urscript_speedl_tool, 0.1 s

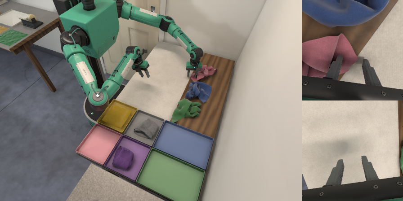R -41 877 906, 33 94 -2, 86 -31 -40, 40. L 320 988 1021, 2 100 0, -100 2 5, 45. Base. Camera 1013, 0 79 61, 100 0 0

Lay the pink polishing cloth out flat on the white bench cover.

speedl(in_tool([0.000, 0.000, 0.000, 0.00, 0.00, 0.00]), a=5) # right
rq_move(162) # right
speedl(in_tool([0.003, 0.001, 0.031, 0.00, 0.00, 0.00]), a=5) # left
rq_move(151) # left
set_base([0.000, 0.000, 0.00])
